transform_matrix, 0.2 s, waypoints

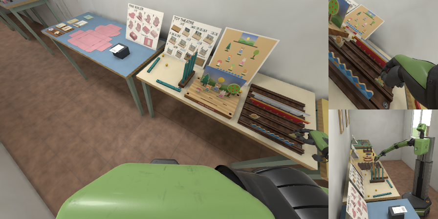R 321 -738 849, 34 -10 -93, 89 -28 36, 0, tips 20 59 116, 23 72 128, 4 65 129, -9 33 67. Base. Camera 117 2 1455, 51 2 -86, 3 -100 0
matrix: 0.294 0.893 0.340 0.321 0.956 -0.275 -0.103 -0.738 0.001 0.355 -0.935 0.849; gripper: 0.000; thumb: 0.020 0.059 0.116; index: 0.023 0.072 0.128; middle: 0.004 0.065 0.129; ring: -0.009 0.033 0.067
base: 0.000 0.000 0.000

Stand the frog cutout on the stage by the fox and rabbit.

matrix: 0.292 0.894 0.340 0.321 0.956 -0.269 -0.113 -0.737 -0.009 0.359 -0.933 0.885; thumb: 0.021 0.076 0.104; index: 0.022 0.061 0.126; middle: 0.004 0.057 0.127
base: 0.000 0.000 -0.001
